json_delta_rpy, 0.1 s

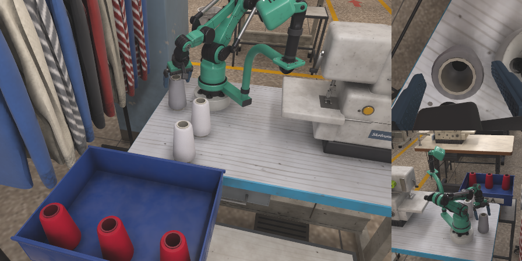R 137 -28 114, -2 -39 -92, -100 6 0, 76. Camera 537 800 610, -39 -68 -62, -86 51 -1

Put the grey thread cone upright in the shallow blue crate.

{"arm": {"position": {"x": -0.7, "y": -2.9, "z": -6.4}}}
